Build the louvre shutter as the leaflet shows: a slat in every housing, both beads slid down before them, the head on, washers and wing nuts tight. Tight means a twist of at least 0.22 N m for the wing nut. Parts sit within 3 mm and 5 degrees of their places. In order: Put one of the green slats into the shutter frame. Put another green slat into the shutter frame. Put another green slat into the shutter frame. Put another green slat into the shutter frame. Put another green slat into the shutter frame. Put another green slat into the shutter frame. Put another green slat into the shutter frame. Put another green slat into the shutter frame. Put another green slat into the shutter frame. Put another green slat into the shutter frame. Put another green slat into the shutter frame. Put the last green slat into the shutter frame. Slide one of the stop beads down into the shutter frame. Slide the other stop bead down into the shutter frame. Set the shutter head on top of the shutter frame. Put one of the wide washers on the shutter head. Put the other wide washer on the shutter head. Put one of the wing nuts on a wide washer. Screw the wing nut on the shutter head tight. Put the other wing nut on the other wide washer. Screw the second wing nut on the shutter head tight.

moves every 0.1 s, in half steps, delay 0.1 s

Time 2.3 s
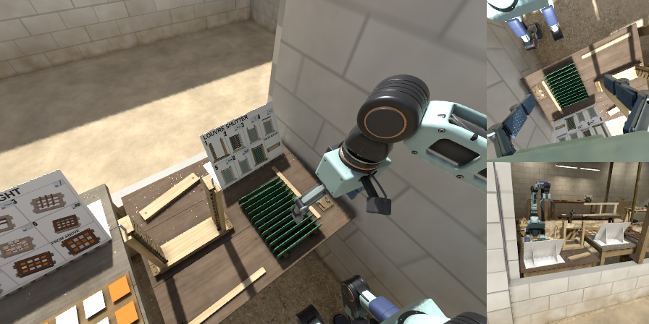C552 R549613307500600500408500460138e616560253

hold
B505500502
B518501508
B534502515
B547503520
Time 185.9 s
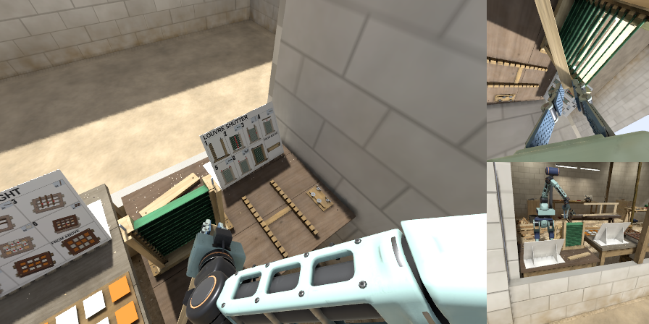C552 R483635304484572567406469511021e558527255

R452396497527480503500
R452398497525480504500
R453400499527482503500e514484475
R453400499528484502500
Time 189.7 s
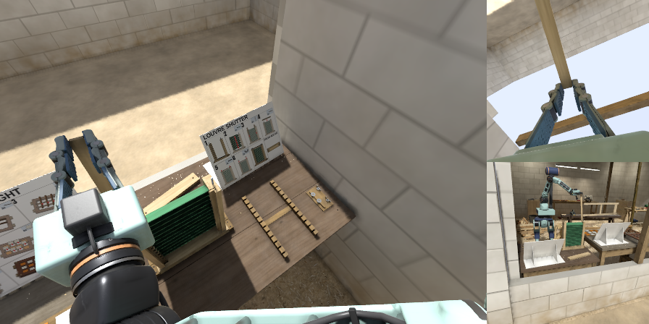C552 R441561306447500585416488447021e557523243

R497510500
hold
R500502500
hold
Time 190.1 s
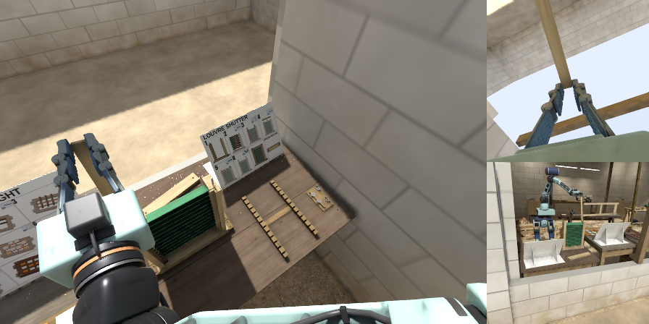C552 R441563306447500585416488447021e556523244

hold
R495514496502500499500
R487530492502500496500
R480546489504500495500
R479552488504500495500
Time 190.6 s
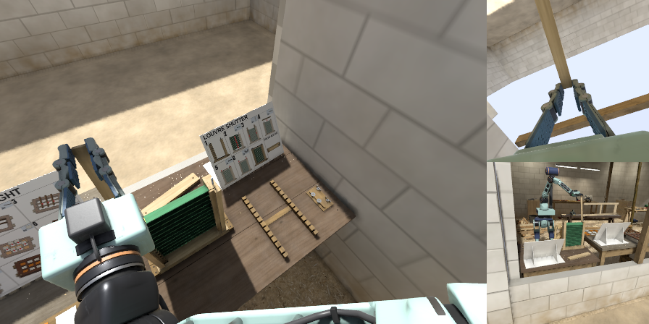C552 R440566305447500585416489447021e554525245

R480560485505500494500
R480564485504500492500
R478572486503500493500
R482576488504498495500
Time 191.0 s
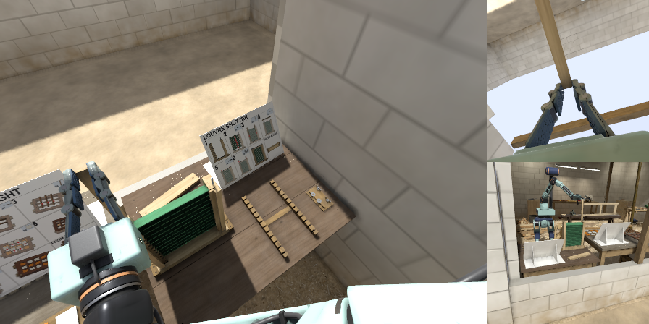C552 R435579303447500585415495447021e545531247

R489584491e458546520
R495594496e457552522
R497598500e458554520
R499600498e457556515
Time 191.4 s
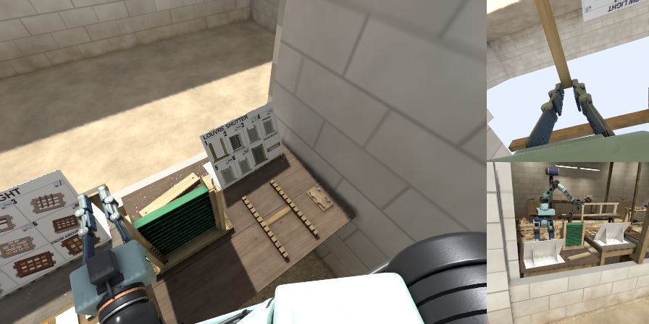C552 R432597301447500584416499447021e536541251

R500600497e458560512
R499596498e462562512
R500586500497500500500e468558510
R500574500e473550507
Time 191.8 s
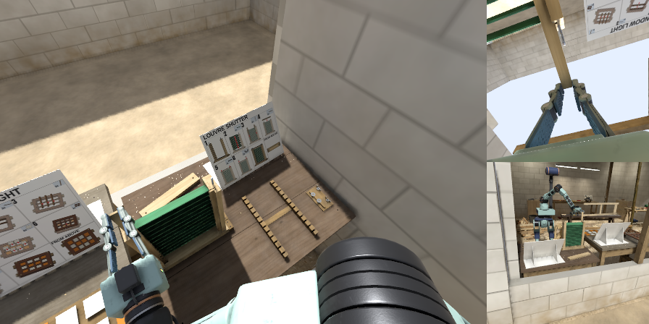C552 R432618301446499584416499446021e527554254

R500540500e485528503
R502512499e496508501
hold
R500498500
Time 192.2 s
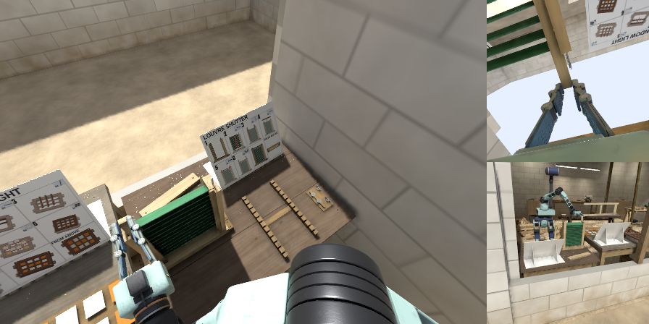C552 R432628301446500584416498446021e523561254

R499502498
R497518500
R496538498
R495546496
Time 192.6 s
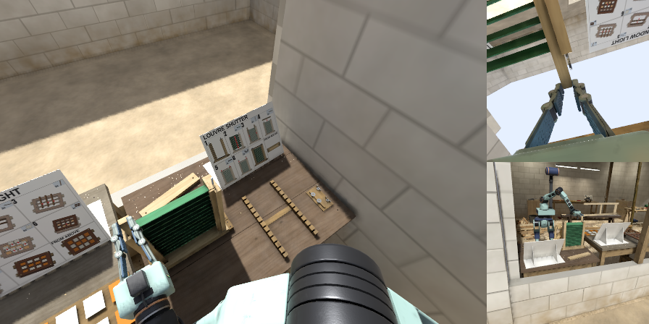C552 R432630301447501584416498447021e522562255

R495544496
R499538498
R500532500498500501514
R500518500500500500513
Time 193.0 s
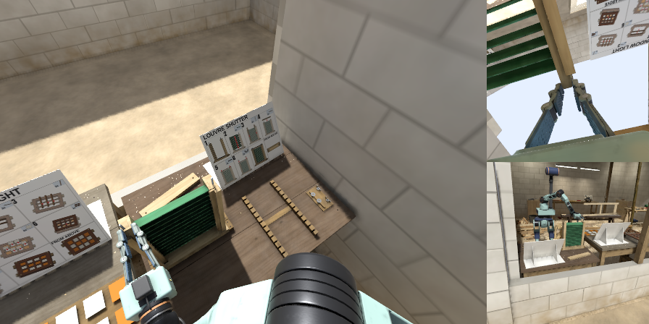C552 R431639300447500585415499447021e519569254

R500506500500500500500
hold
hold
hold
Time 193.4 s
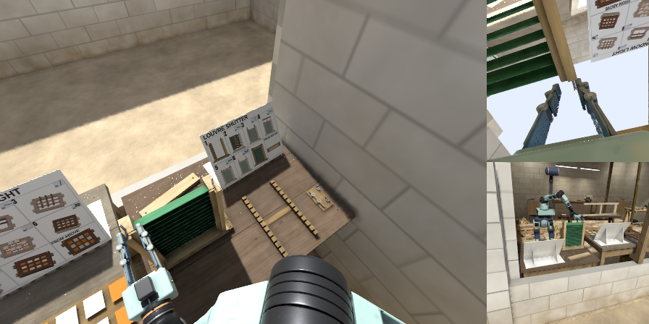C552 R431641300447500585415499447034e518571254

hold
hold
R508472490499498498526
R514448478496492498500
R512456482491482494500
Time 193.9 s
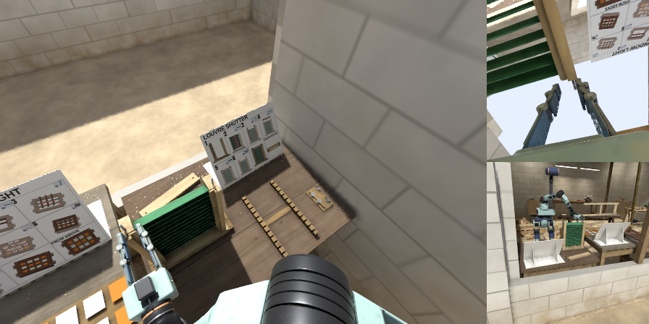C552 R431640300446501584416499446034e519569254

R503484493487474492500e547442528
R497500500485472489500e550452533
R496502498485470489500
R498500497485468489500
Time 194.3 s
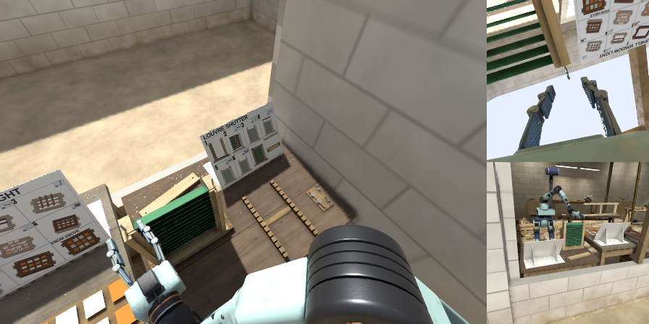C552 R433634297433511574426498433060e528555258

R499500498484468487500
R499502498484470487500
R500500500482470488500
R504500502481470487500
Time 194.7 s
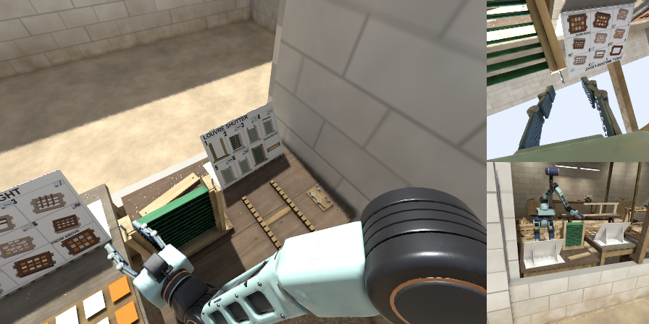C552 R432634297420525555442495418060e540546263

R511496509481472484500
R521492517482478481500
R534490525480482478500
R547484536480492475500
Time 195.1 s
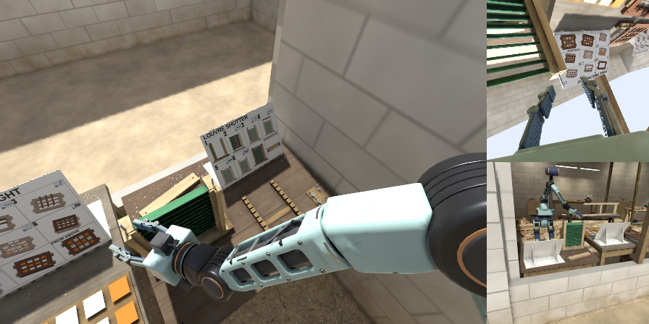C552 R435634298415541534458488410060e553540269

R558482548482502471500
R563480549486510469500
R565480552487516468500
R564480550489520471500
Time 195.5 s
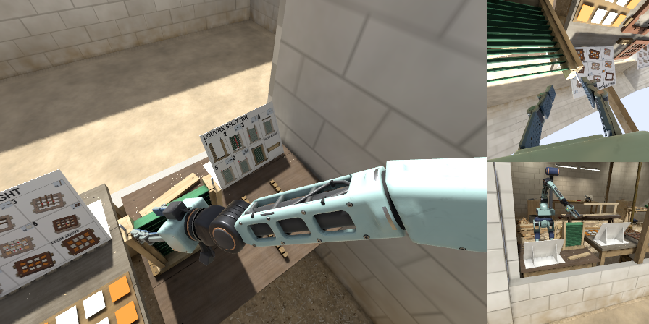C552 R447630307426562527455484412060e563532266

R563480549492522471500
R563478549493524473500
R560476548496524476500
R558480548498524477500
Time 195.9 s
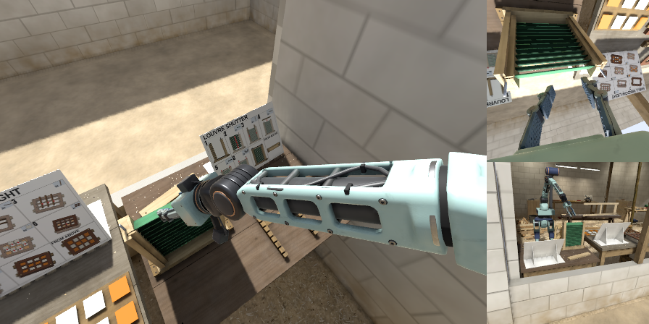C552 R461625317444577531440488421060e561525253

R554482543498524477500
R544484535501520480500
R535486529501516484500
R520494518500510490500
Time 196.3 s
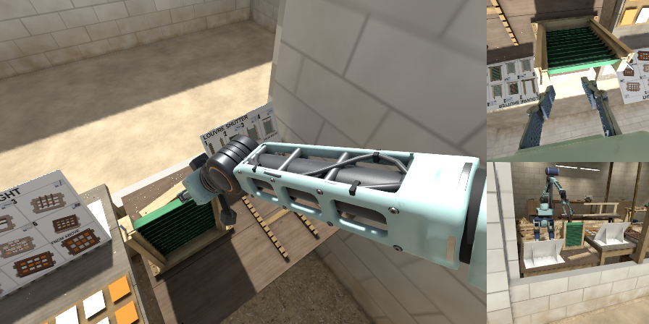C552 R473621325462585537427497432060e557524246

hold
hold
hold
hold
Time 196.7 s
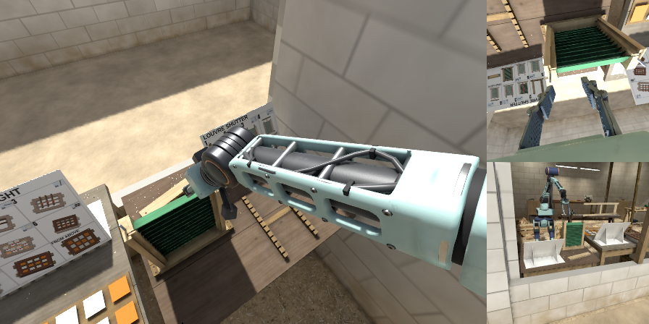C552 R476620327468587538424500435060e556524245

R500500500
B504501500
B516503500
B531507500
B544510500
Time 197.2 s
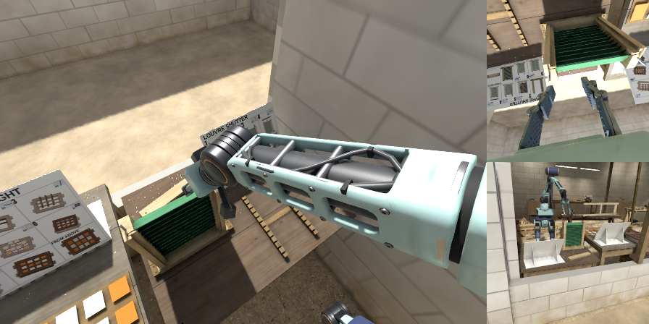C552 R475619329468586538424500435060e554524247

B552512501
B553513501
B548512500
B540510500
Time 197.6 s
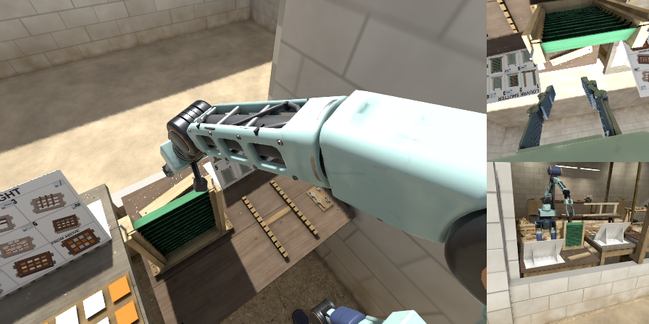C552 R459620344468587538424500435060e539524262

B525506500
B510502500
hold
B499500500
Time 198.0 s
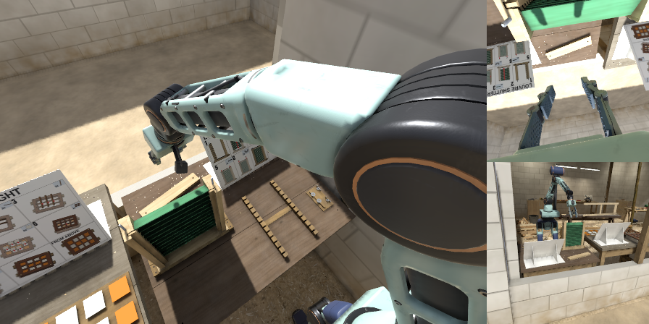C552 R449621353468587538424500435060e530524271

B502501500
B504501500
B505501500
B505501500
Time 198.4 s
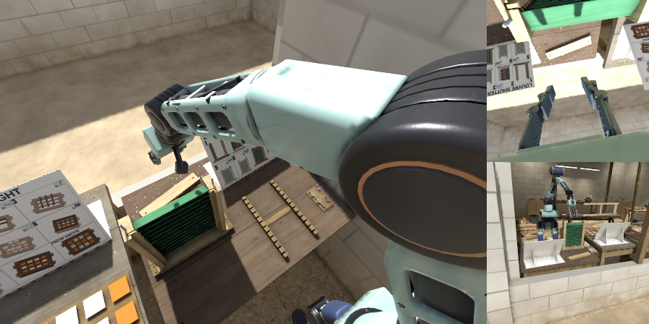C552 R449620353468587538424500435060e530524271

B506501500
B507502500
B508502500
B508502500
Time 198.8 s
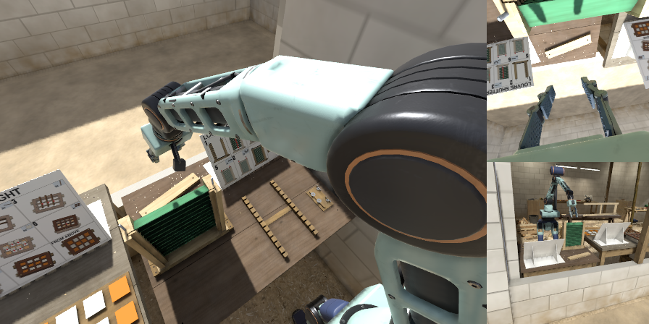C552 R448620355468587538424500435060e528524273

B508502500
B509502500
B509502500
B509502500
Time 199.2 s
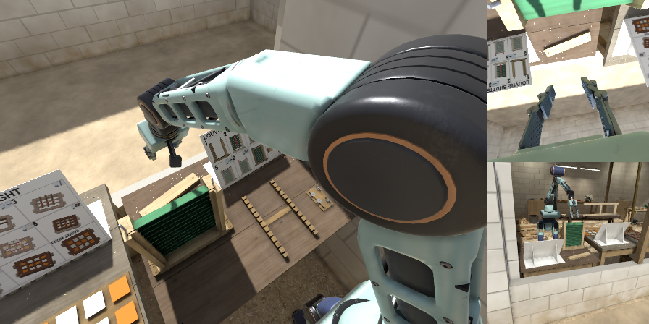C552 R445620357468587538424500435060e525524276

B510502500
B511503501
B511503501
B510502500
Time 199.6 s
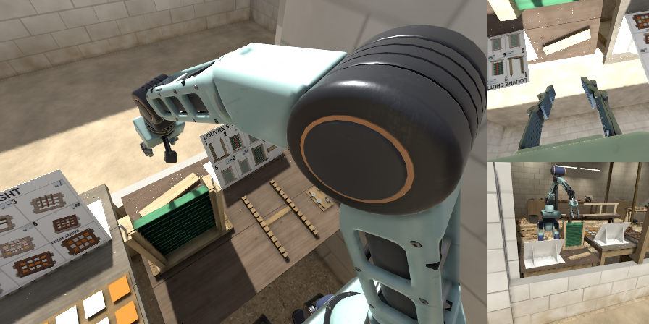C552 R442620360468587538424500435060e522524279

B510502500
B510503500
B510503500
B510502500
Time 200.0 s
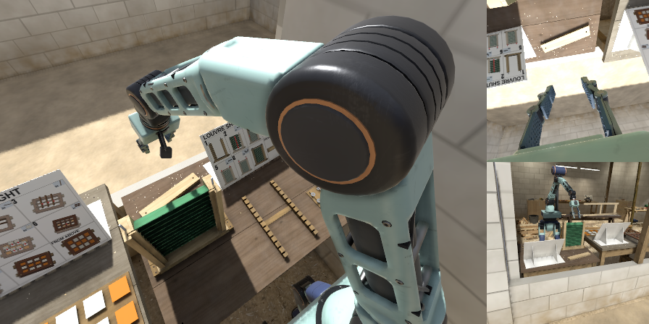C552 R438620364468587538424500435060e518524282

B510502500
B509502500
B509502500
B508502500
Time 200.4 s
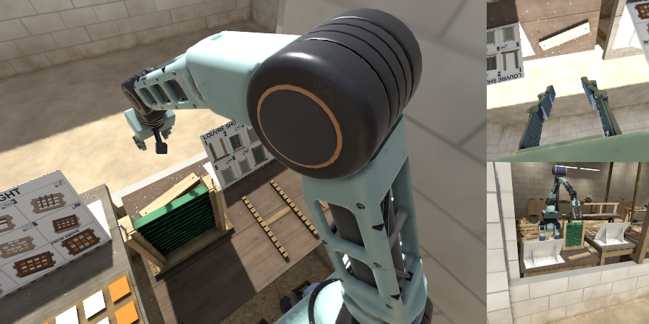C552 R435620367468587538424500435060e515524285

B508502500
B507502500
B506501500
B505501500
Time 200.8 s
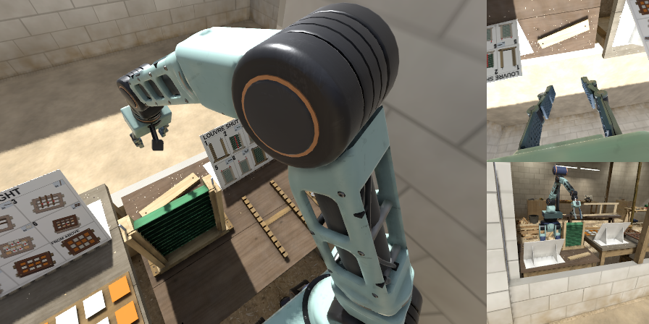C552 R432620369468587538424500435060e513524287

B505501500
B504501500
B503501500
hold
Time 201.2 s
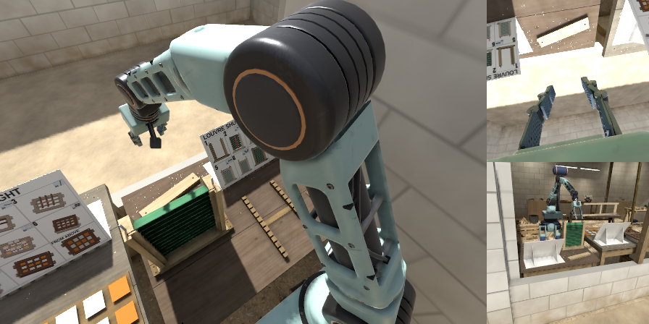C552 R431620371468587538424500435060e511524289

hold
hold
hold
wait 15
R498532504493496500500
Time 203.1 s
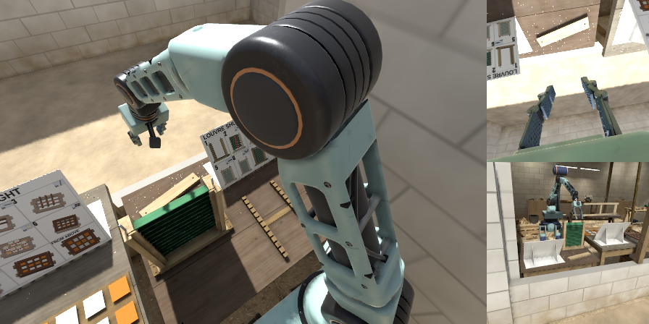C552 R431620371468587538424500435060e511524289

R493566507484492501500
R492592513480490499500
R489598512483490500500
R489602508487492499500
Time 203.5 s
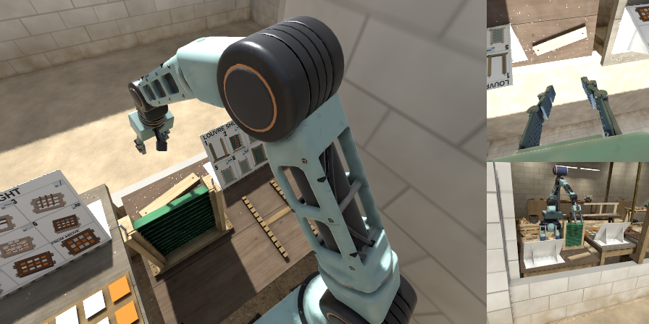C552 R429635373466590526428493431060e509529298

R487600509489494498500
R487602509492496496500
R490602510495498496500
R489600508498498497500
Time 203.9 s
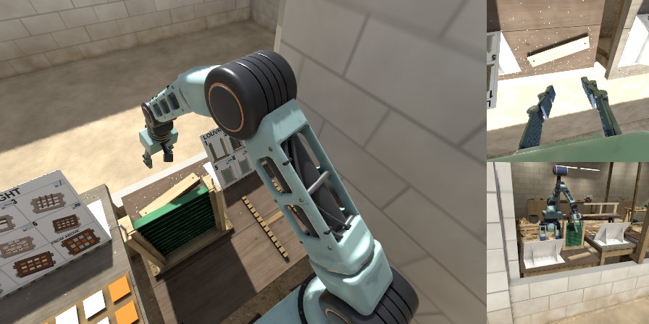C552 R426657375468593518430489429060e503542311

R487602509501500494500
R486602507503500493500
R486600507503500493500
R487600509504502495500
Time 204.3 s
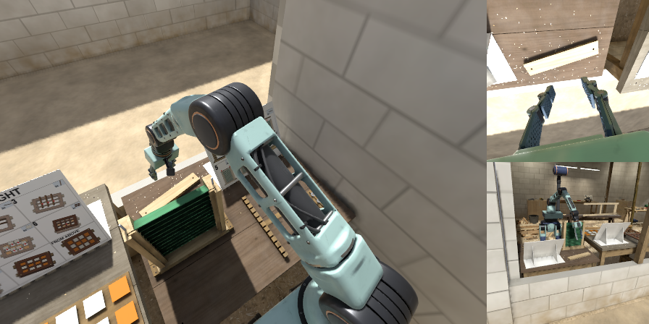C552 R424679377472594517430492429060e494558317

R489604508504502495500
R489602508504500495500
R487598509504500495500
R489598508504502495500
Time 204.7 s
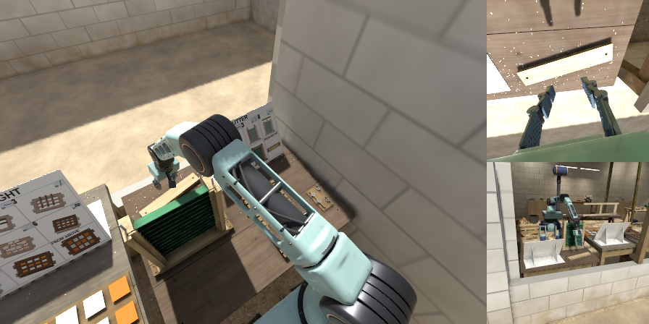C552 R421701379476595519430497429060e486576319

R489590505504502495500
R495578503
R498556501
R500528500
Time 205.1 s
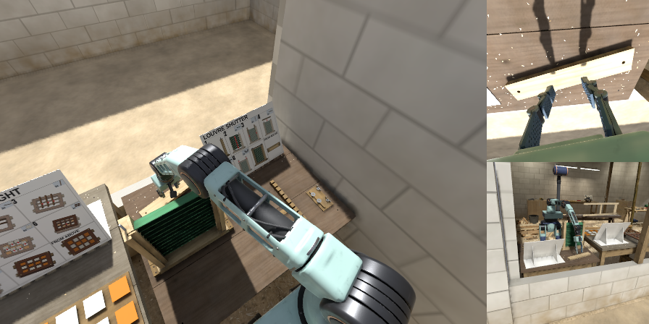C552 R419720380480596520429500430060e482596319

R500508500
R500500500
hold
R500502500
R498510497502498499500
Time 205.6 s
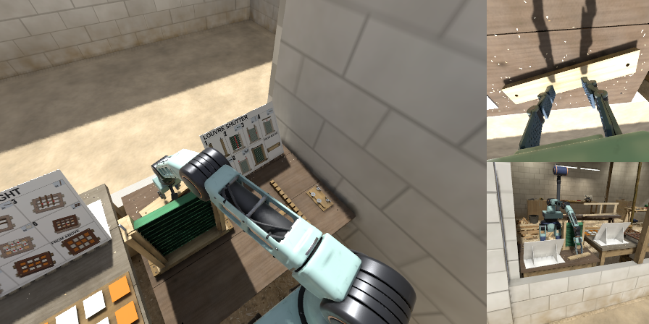C552 R419722380479596521429500430060e482599319

R495520493
R495522496
R500516497
R513510484497498495500
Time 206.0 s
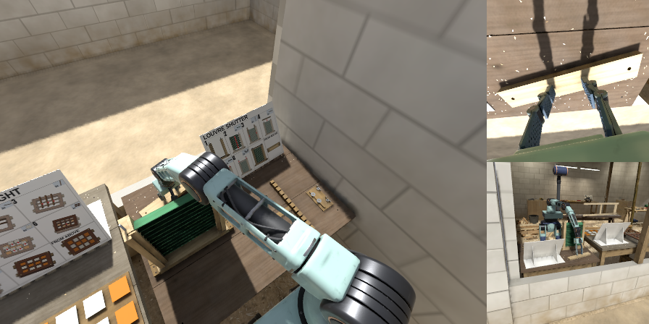C552 R418725379480596521430501429060e481602318

R525508466492498491500
R530508455492500491500
R532508451492500491500
R530508452492500489500
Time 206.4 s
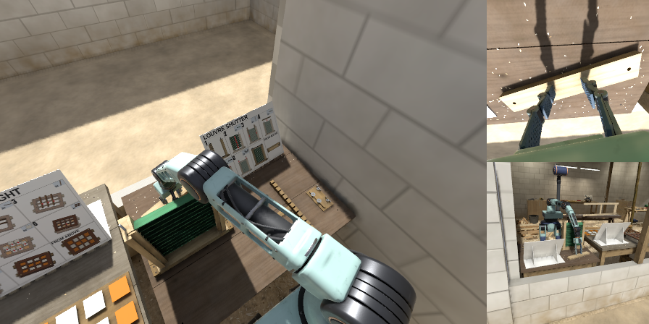C552 R422726374483597518430501428060e480599317

R530508452489500488500
R530508455490500490500
R529508461492500491500
R519508472
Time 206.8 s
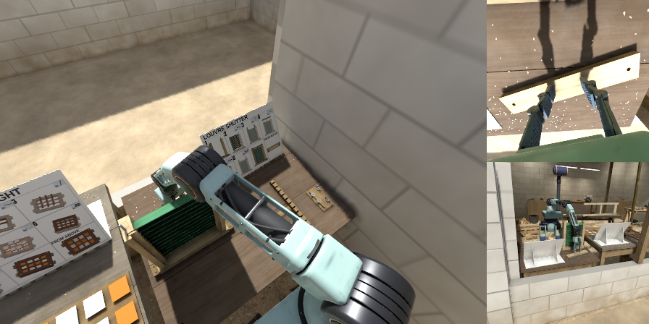C552 R427726365489599512430501429060e479593316

R510506486497500495500
R504506495
hold
R502502499499500498515
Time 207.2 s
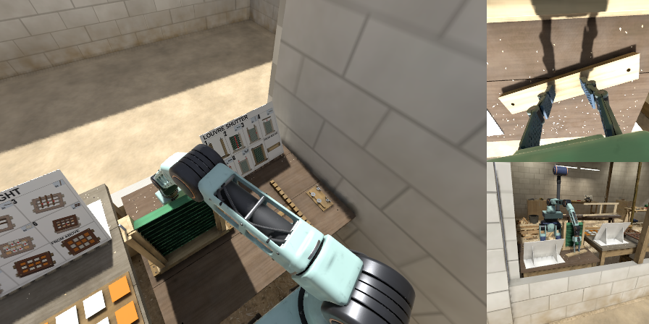C552 R429726361492599510430501429060e479592315

R498484501496504498500
R492466506493508497500
R480466514488516494500
R475484517482524491500
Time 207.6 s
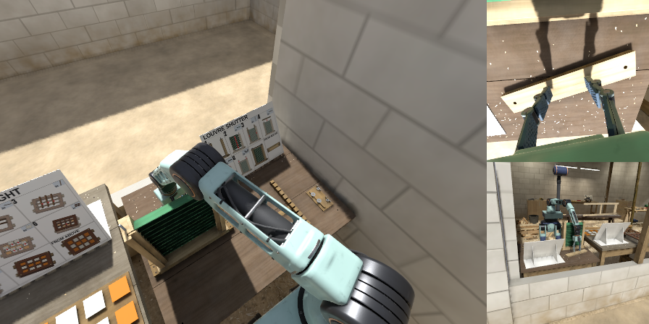C552 R428722362493600507428500431076e479591315

R475496517482530491500
R479496515485532493500
R485498506489532495500
R490500502493532497500
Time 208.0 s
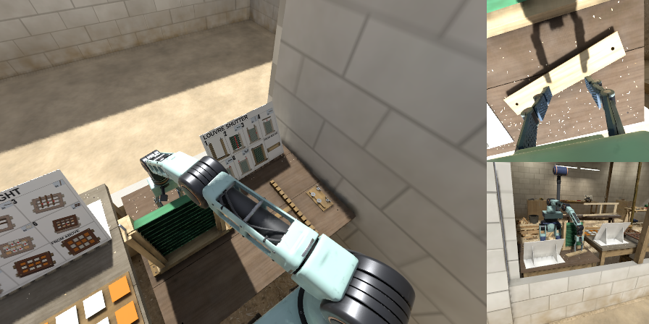C552 R423720365499600495415497447076e480607317

R493502500496534498500
R494502499498534497500
R498502497499534498500
R499502496502532499500
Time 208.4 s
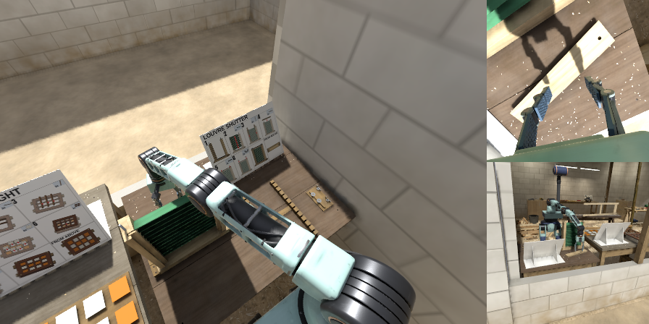C552 R422720365500600491405497470076e482617317

R499500496502532499500
R500504493500532497500
R500504493502532499500
R501502492502530499500
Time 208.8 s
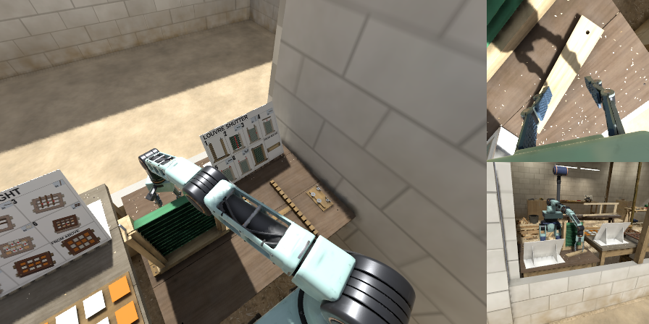C552 R422720364499600491400499495076e481613316

R501500494503530498500
R501504494503530498500
R501504492503530498500
R501502492503530498500
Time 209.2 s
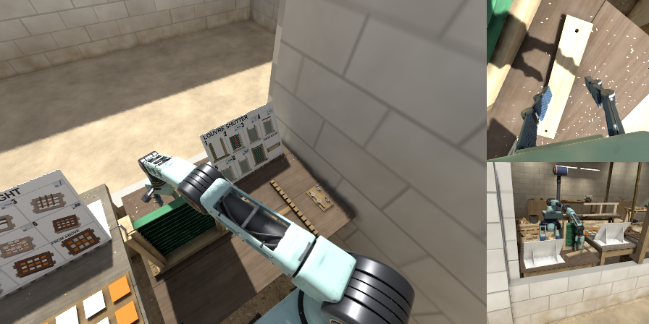C552 R422721362499600494402500517076e479608315

R504502492503530498500
R504504492504530499500
R503504491504530499500
R504504492503530498500
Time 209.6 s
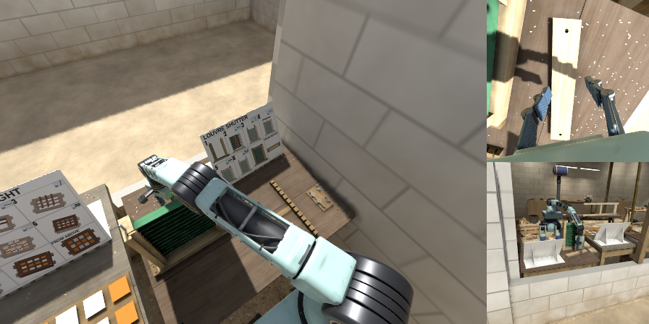C552 R422722361499600497408500540076e477604312

R503502493503528498500
R503502493503526498500
R503502493503524498500
R504504492503520498500
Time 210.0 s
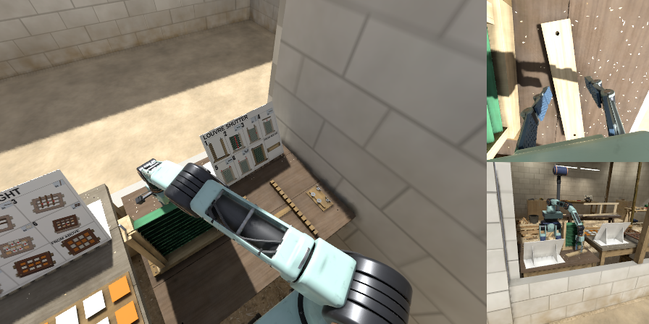C552 R423722359500600499419500559076e475602310

R502502496502512499500
hold
R501500502500500500500
hold
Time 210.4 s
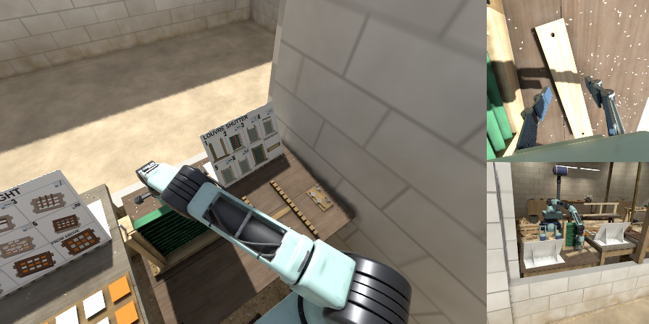C552 R423723358501600501425500567076e474601308

R499502498
R498510497
R499520496
R500526497498498501500
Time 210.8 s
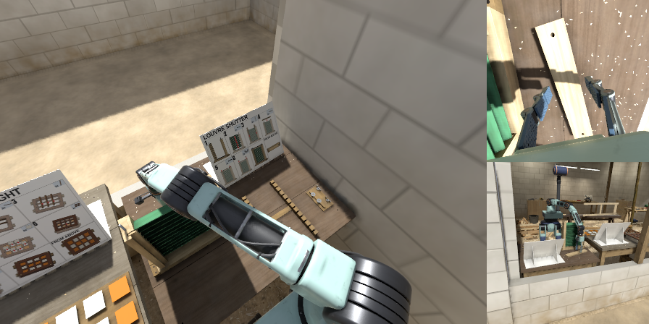C552 R423724358501600501425500566076e473602308

R497526500
R500522500500500500500
R500516500
hold
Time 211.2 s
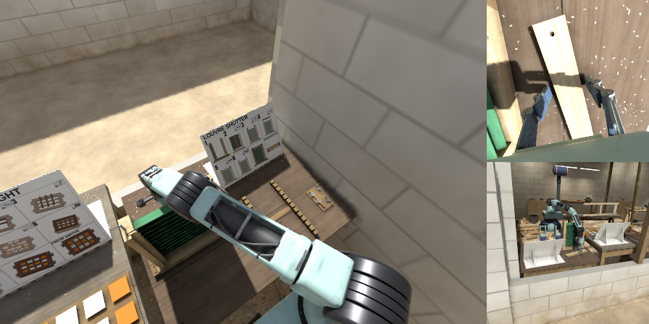C552 R423729357500600500425500566076e474607308

hold
R500500500500500500460
R500500500500500500460
R500500500500500500460
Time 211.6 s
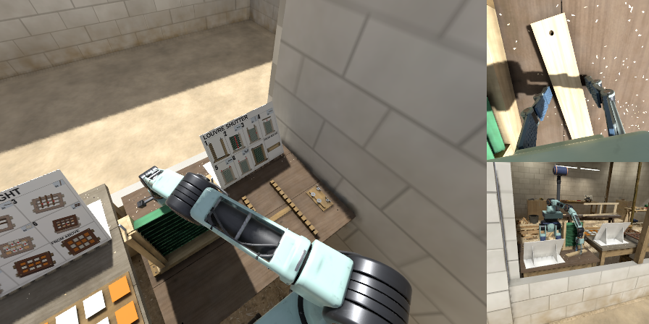C552 R423730357501600500425500566073e474608308

R500500500500500500460
R500500500500500500490
R500500500500500500490
R500496500500500500490
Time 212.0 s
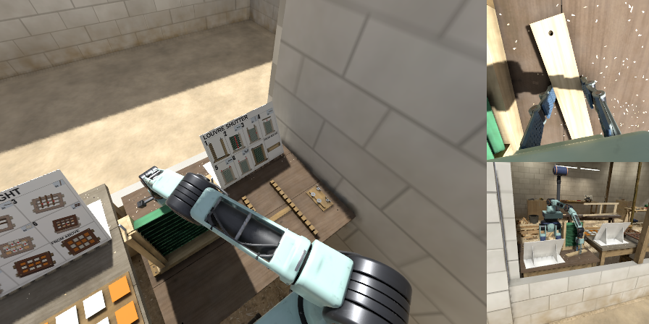C552 R423730357500600500425500566055e474608308

R500478500
R498456501
R497446500
R500450500
